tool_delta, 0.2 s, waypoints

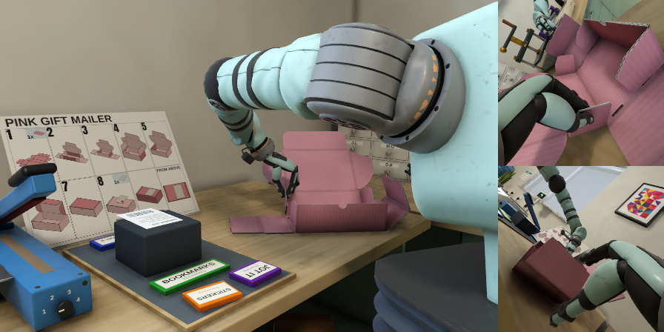R 435 223 1010, -72 70 0, -70 -72 0, 81, tips 13 -10 103, 18 86 105, 3 89 105. L 95 252 1032, 5 98 17, -99 7 -8, 0, tips 13 -34 104, 18 -43 105, 5 -44 105. Base. Camera 1118, 0 17 98, 100 -1 0

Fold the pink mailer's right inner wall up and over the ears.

R500500500500500500500t501500500i500503499m500500500 L500500500t504471484i497521489m500510495 B500500500
